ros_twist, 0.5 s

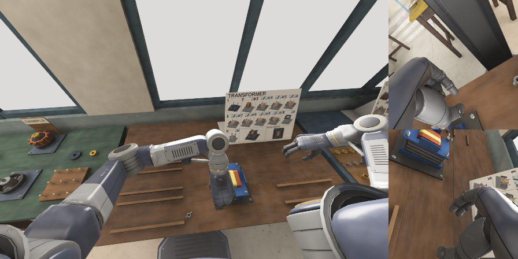R 345 -490 937, 0 0 -100, 36 93 0, 60, tips 15 9 124, 24 84 125, 6 85 125, -10 41 66, -22 39 59. L 217 -99 919, -5 -2 -100, 100 5 -5, 7, tips 15 -31 124, 16 -62 125, 6 -43 74, -10 -40 66, -21 -40 59. Base. Camera 110 -11 1454, 65 -7 -76, -10 -99 0

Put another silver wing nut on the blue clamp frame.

right_twist: {linear: {x: 0.000, y: 0.000, z: 0.000}, angular: {x: 0.00, y: 0.00, z: 0.00}}
right_gripper: {position: 0.060}
right_thumb: {thumb_x: 0.000, thumb_y: 0.000, thumb_z: 0.000}
right_index: {index_x: 0.000, index_y: 0.000, index_z: 0.000}
right_middle: {middle_x: 0.000, middle_y: 0.000, middle_z: 0.000}
right_ring: {ring_x: 0.000, ring_y: 0.000, ring_z: 0.000}
right_little: {little_x: 0.000, little_y: 0.000, little_z: 0.000}
left_twist: {linear: {x: -0.015, y: 0.088, z: -0.055}, angular: {x: 0.02, y: -0.01, z: 0.51}}
left_gripper: {position: 0.007}
left_thumb: {thumb_x: 0.000, thumb_y: 0.000, thumb_z: 0.000}
left_index: {index_x: 0.000, index_y: 0.000, index_z: 0.000}
left_middle: {middle_x: 0.000, middle_y: 0.000, middle_z: 0.000}
left_ring: {ring_x: 0.000, ring_y: 0.000, ring_z: 0.000}
left_little: {little_x: 0.000, little_y: 0.000, little_z: 0.000}
cmd_vel: {linear: {x: 0.000, y: 0.000}, angular: {z: 0.000}}
